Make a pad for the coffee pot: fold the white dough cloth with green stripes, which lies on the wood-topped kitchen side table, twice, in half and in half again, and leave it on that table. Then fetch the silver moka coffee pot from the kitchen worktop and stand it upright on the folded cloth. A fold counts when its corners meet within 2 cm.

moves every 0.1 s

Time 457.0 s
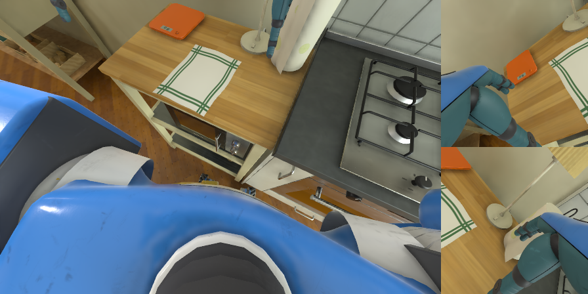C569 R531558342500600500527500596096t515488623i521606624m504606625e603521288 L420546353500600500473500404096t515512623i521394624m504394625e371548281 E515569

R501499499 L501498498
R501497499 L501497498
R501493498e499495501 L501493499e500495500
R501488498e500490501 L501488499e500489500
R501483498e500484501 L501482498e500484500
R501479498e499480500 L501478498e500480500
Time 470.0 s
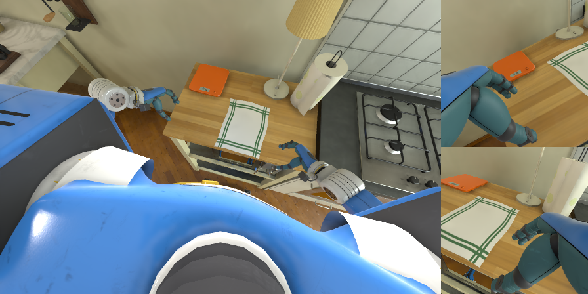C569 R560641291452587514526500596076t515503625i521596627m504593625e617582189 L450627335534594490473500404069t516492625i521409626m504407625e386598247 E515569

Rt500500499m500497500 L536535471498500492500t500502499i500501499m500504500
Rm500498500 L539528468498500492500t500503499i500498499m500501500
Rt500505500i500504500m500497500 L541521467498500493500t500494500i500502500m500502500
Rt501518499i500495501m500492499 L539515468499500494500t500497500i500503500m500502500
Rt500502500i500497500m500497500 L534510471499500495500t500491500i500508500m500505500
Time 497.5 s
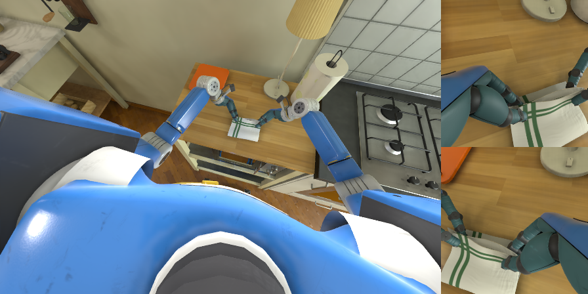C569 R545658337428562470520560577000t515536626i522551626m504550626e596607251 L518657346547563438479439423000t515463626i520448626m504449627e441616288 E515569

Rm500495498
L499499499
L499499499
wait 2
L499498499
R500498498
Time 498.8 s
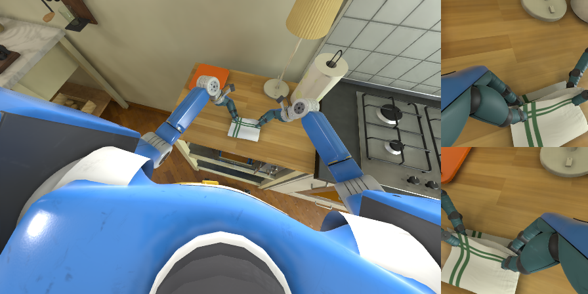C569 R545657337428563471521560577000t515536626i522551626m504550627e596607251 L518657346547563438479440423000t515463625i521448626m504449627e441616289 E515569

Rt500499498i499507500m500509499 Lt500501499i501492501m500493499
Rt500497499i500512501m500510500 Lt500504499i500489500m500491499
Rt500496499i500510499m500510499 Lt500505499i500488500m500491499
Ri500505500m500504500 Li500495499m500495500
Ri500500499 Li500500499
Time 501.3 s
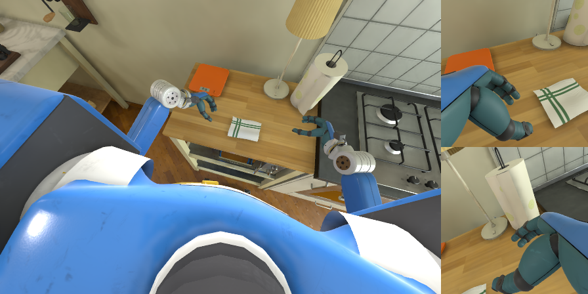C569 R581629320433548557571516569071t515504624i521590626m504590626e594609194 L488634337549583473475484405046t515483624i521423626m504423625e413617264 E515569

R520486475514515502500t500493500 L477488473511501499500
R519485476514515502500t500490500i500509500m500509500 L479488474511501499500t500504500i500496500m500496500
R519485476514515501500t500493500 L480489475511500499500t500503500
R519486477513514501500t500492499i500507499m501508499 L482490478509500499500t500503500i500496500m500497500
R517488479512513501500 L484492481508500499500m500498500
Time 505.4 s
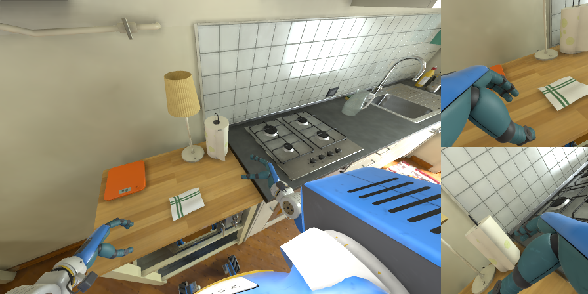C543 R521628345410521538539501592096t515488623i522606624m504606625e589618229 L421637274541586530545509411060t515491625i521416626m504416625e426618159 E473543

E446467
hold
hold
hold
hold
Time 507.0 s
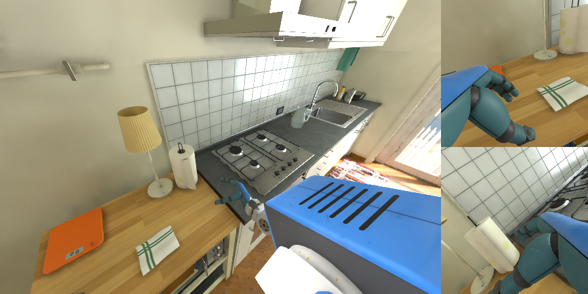C536 R499631347404521520521500598096t515488623i522606624m504606625e589621246 L413641259535586537561509421060t515491625i521416626m504416625e441621147 E462536

B501472500
B501467501
B501462501
B501459500
B501454500
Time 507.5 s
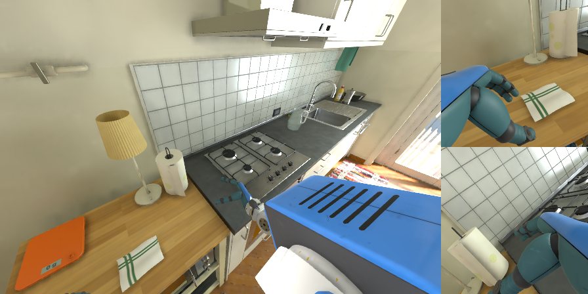C536 R499631347404521520521500598096t515488623i522606624m504606625e588621246 L413640259535586537561509421060t515491625i521416626m504416625e441621147 E462536

R501499500 B501450501
B501445501
B501442500
B502439500
B502435501
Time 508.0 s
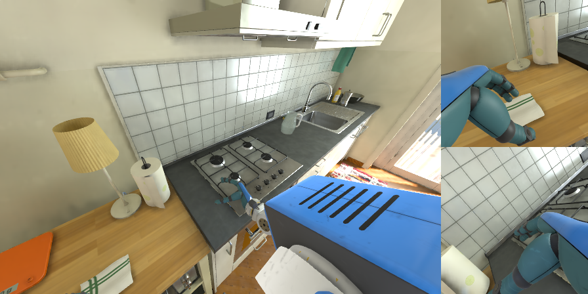C536 R499631347404521520521500598096t515488623i522606624m504606625e588621246 L413640258535586537561509421060t515491625i521416626m504416625e440621147 E462536

B502432501
B501431501
B501429500
B502427500
B502425501
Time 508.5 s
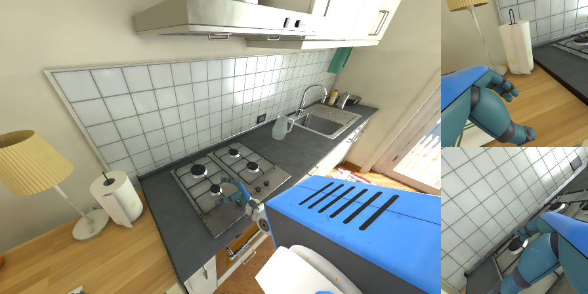C536 R499631347404521520521500598096t515488623i522606624m504606625e587621246 L413640258535586537561509421060t515491625i521416626m504416625e440621146 E462536

B502426501
B502425501
B502425501
B502424501
B501426500
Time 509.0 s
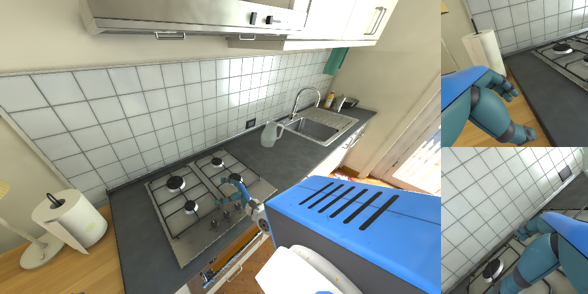C536 R499631346404521520521500598096t515488623i522606624m504606625e587621245 L413640258535586537561509421060t515491625i521416626m504416625e440621146 E462536

B501428500
B502429501
B502431501
B502434500
B501436500
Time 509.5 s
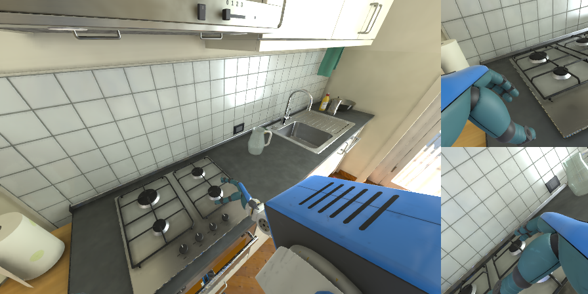C536 R498631346404521520521501598096t515488623i522606624m504606625e586621245 L413640258535586537561509421060t515491625i521416626m504416625e439621145 E462536

B501439501
B501442501
B502447500
B502451500
B501455501
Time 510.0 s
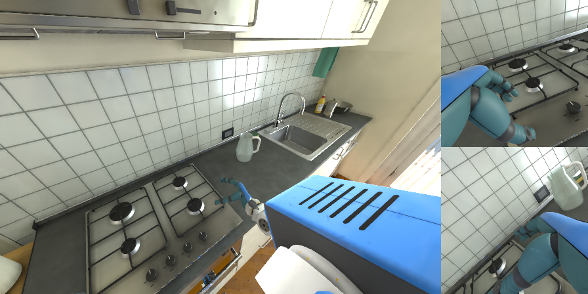C536 R498631346404521520521501598096t515488623i522606624m504606625e586621244 L412640258535586537561509421060t515491625i521416626m504416625e438621145 E462536

B501459501
B501465500
B501469500
B500475500
B500480500
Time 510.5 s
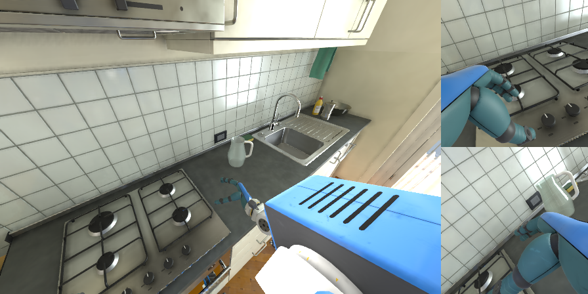C536 R498631346404521520521501598096t515488623i522606624m504606625e585621244 L412640258535586537561509421060t515491625i521416626m504416625e438621145 E462536

B500485500
B500490500
hold
B500498500
B500496500
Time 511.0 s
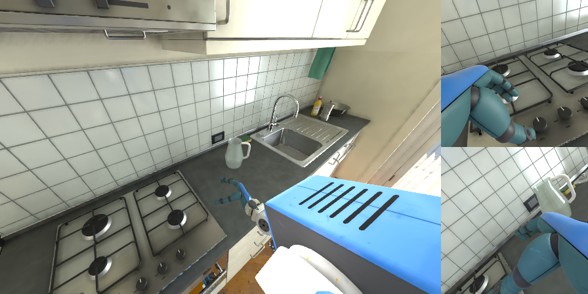C536 R498631346404521520521501598096t515488623i522606624m504606625e585621244 L412640258535586537561509421060t515491625i521416626m504416625e439621145 E462536

B500491500
B500488500
B500484500
B499480500
B499476500
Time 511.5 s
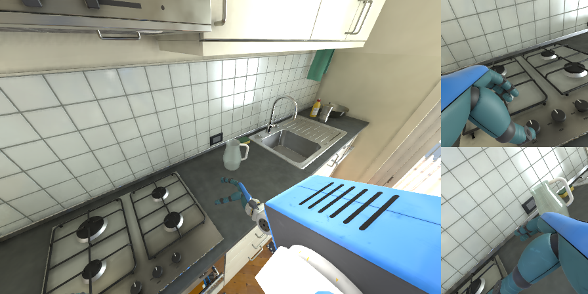C536 R499631347404521520521500598096t515488623i522606624m504606625e588621246 L413640258535586537561509421060t515491625i521416626m504416625e441621146 E462536

B499473500
B499471500
B499468500
B499464500
B498460500
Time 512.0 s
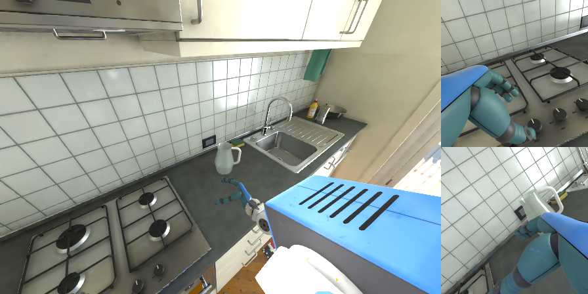C536 R499631347404521520521500598096t515488623i522606624m504606625e588621246 L413640258535586537561509421060t515491625i521416626m504416625e441621147 E462536

B498457500
B499454500
B499451500
B498448500
B498446500
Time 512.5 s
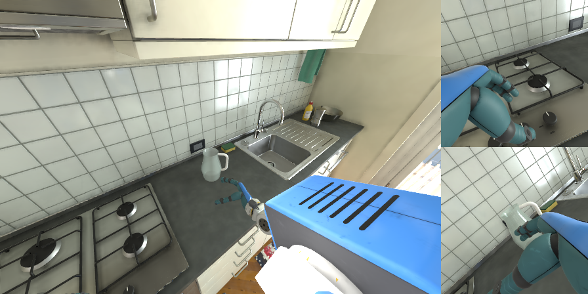C536 R499631347404521520521500598096t515488623i522606624m504606625e587621245 L413640258535586537561509421060t515491625i521416626m504416625e440621146 E462536

B498442500
B498441500
B497438500
B497436500
B498434500
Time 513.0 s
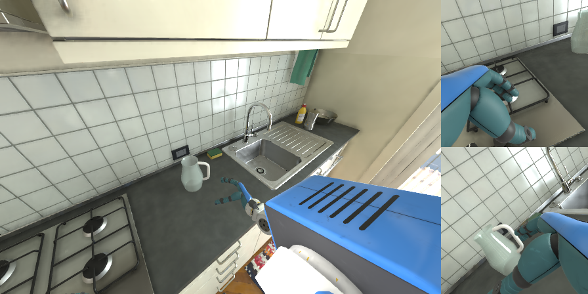C536 R499631347404521520521500598096t515488623i522606624m504606625e587621246 L413640258535586537561509421060t515491625i521416626m504416625e440621146 E462536

B498432500
B498430500
B497429500
B497428500
B497426500
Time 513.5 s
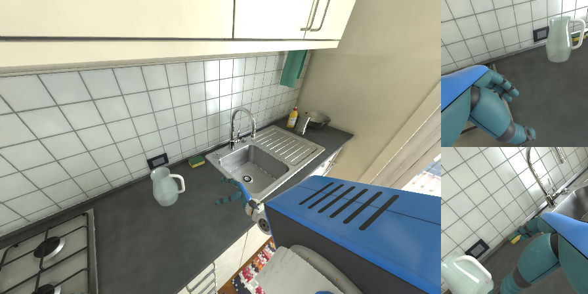C536 R499631346404521520521500598096t515488623i522606624m504606625e587621245 L413640258535586537561509421060t515491625i521416626m504416625e440621146 E462536

B498425500
B497425500
B497424500
B497423500
B498422500
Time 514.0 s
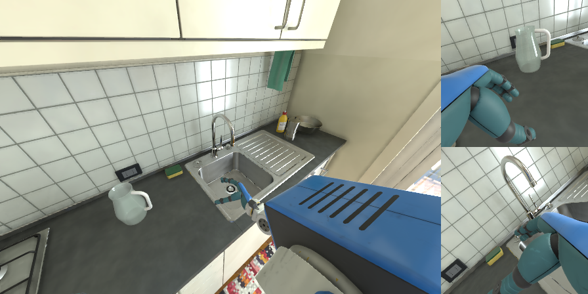C536 R499631346404521520521500598096t515488623i522606624m504606625e587621245 L413640258535586537561509421060t515491625i521416626m504416625e440621146 E462536

B497422500
B497423500
B497423500
B497423500
B497424500
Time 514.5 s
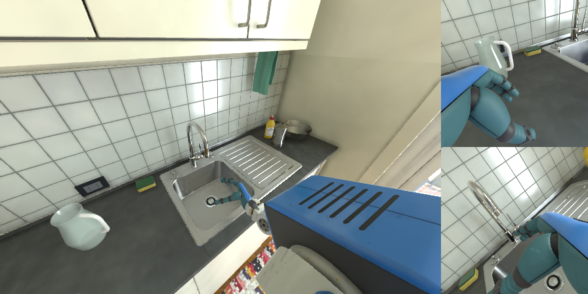C536 R499631346404521520521501598096t515488623i522606624m504606625e587621245 L413640258535586537561509421060t515491625i521416626m504416625e440621146 E462536

B498425500
B498426500
B497427500
B497428500
B497429499
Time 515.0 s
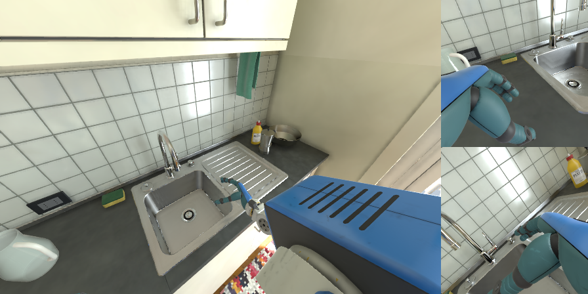C536 R499631346404521520521501598096t515488623i522606624m504606625e587621245 L413640258535586537561509421060t515491625i521416626m504416625e439621145 E462536

B498430499
B498432500
B498434500
B497435500
B497439500
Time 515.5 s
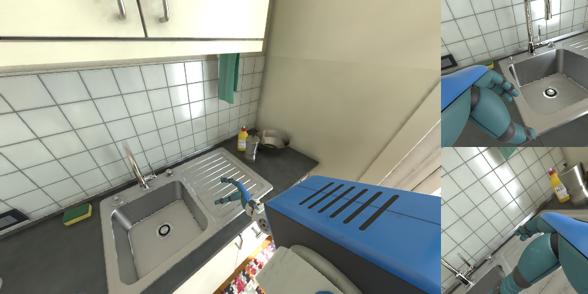C536 R499631346404521520521501598096t515488623i522606624m504606625e587621245 L413640258535586537561509421060t515491625i521416626m504416625e439621145 E462536

B498441500
B498443500
B498446500
B498448500
B499451500
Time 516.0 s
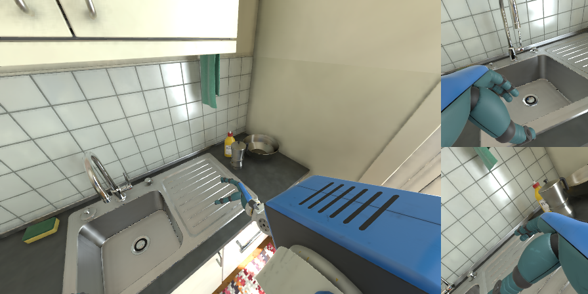C536 R498631346404521520521501598096t515488623i522606624m504606625e586621245 L413640258535586537561509421060t515491625i521416626m504416625e439621145 E462536

B499453500
B498457500
B498460500
B499464500
B499466500
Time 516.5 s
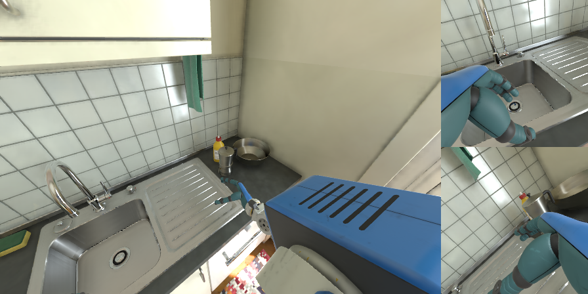C536 R498631346404521520521501598096t515488623i522606624m504606625e586621245 L412640258535586537561509421060t515491625i521416626m504416625e439621145 E462536

B499470500
B499473500
B499477500
B499481500
B499484500
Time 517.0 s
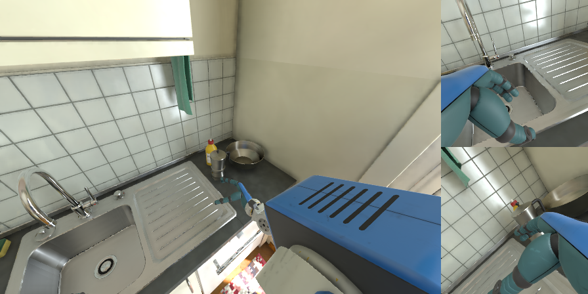C536 R498631346404521520521501598096t515488623i522606624m504606625e586621244 L412640258535586537561509421060t515491625i521416626m504416625e439621145 E462536

B500487500
B500491500
B500495500
hold
hold
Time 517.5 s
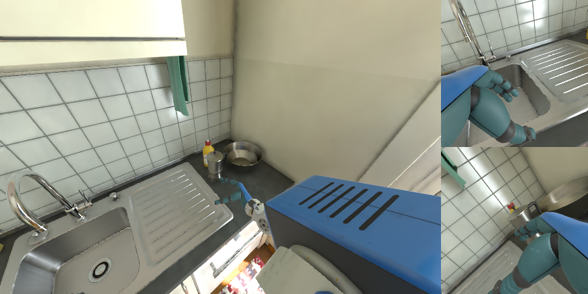C536 R498631346404521520521501598096t515488623i522606624m504606625e586621244 L412640258535586537561509421060t515491625i521416626m504416625e439621145 E462536

hold
hold
hold
hold
hold
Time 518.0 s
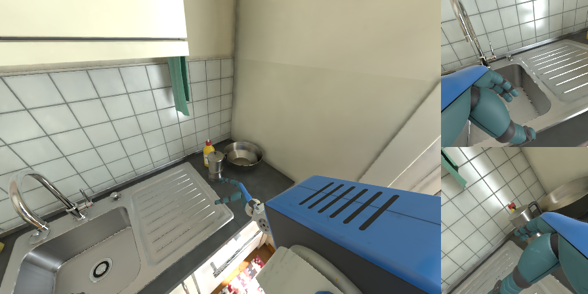C536 R499631346404521520521501598096t515488623i522606624m504606625e587621245 L413640258535586537561509421060t515491625i521416626m504416625e440621146 E462536

hold
hold
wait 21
R503504508500503500500
R507509518500507500500
R510515528500511500500
